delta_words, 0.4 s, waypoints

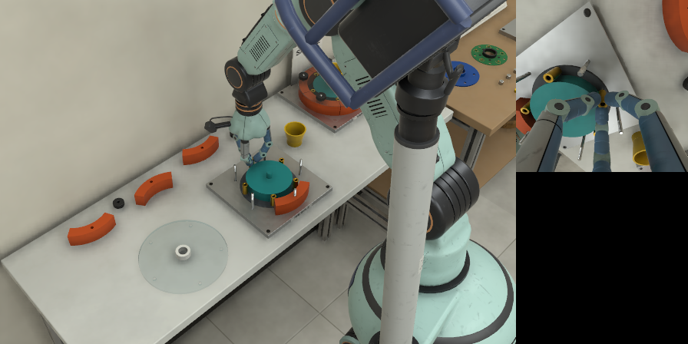R -10 1032 1043, 3 100 -3, 28 2 96, 8, tips 0 -10 147, 10 7 147, -11 6 147. Base. Camera 1932, 0 72 69, 100 -1 0

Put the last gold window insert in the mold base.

R down 3 tipaway 0 close 8t500506497i492495495m511495494 B500500500
